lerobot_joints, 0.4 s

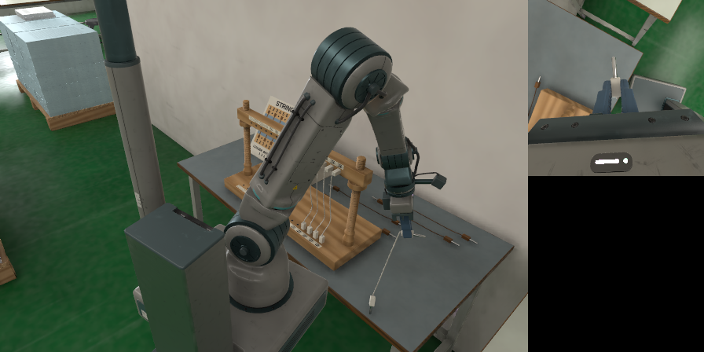R joints 76 19 55 133 -55 36 -87, 390 -225 326, 9 -29 -95, -95 -32 0, 13. Torso joints 610. Base. Camera -416 -375 977, 67 50 -55, 60 -80 0
{"j1.pos": 76.1, "j2.pos": 19.3, "j3.pos": 55.0, "j4.pos": 133.0, "j5.pos": -55.1, "j6.pos": 35.9, "j7.pos": -87.0, "grip.pos": 12, "t1.pos": 609.8, "forward.pos": 0.0, "left.pos": 0.0, "turn_left.pos": 0.0}

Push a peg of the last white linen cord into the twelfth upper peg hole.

{"j1.pos": 76.1, "j2.pos": 19.4, "j3.pos": 55.0, "j4.pos": 133.0, "j5.pos": -55.1, "j6.pos": 36.0, "j7.pos": -87.0, "grip.pos": 0, "t1.pos": 609.8, "forward.pos": 0.6, "left.pos": 0.0, "turn_left.pos": 0.0}
